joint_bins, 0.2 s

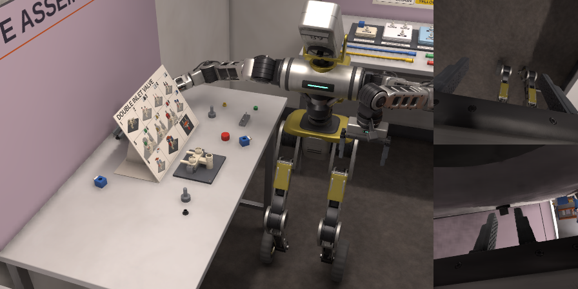R joints 129 121 -131 63 -42 30 -72, 289 -777 21, 84 -32 -44, 36 93 0, 28. L joints 117 35 -93 76 -72 107 -137, 492 206 280, 0 0 -100, 0 -100 0, 110. Torso joints 381. Base. Camera 1755 232 1190, -76 -29 -58, -35 94 -2

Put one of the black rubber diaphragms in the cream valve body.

130 128 127 125 128 131 126 0 128 128 128 128 128 128 128 255 128 128 128 128
